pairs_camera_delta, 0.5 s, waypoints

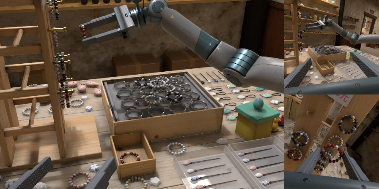R -192 -202 993, -95 31 -2, -25 -74 63, 70. L -119 130 535, 33 -38 87, 92 -8 -39, 128. Camera 666, 0 -89 -46

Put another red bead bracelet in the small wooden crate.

R: position x=+101 y=+184 z=-38 rotation rx=-4.2 ry=+20.6 rz=-25.7 grip=-5 | L: position x=+0 y=+0 z=+0 rotation rx=+0.0 ry=+0.0 rz=+0.0
